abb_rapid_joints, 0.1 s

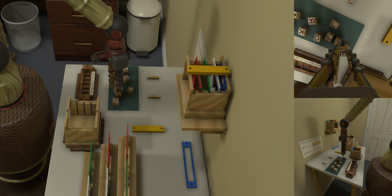R joints -10 -9 39 105 0 45 -24, 464 73 904, 1 0 -100, 56 -83 1, 18. Torso joints 118. Camera 628 -911 1979, -3 66 -75, 99 12 6
MoveAbsJ [-9.6,-9.3,38.8,105.1,-0.3,44.8,-23.9], vmax, fine, tool0;
g_MoveTo 18.2;
Set_torso [117.6];

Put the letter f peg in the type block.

MoveAbsJ [-10.0,-11.9,39.1,108.0,0.1,44.3,-4.8], vmax, fine, tool0;
g_MoveTo 14.2;
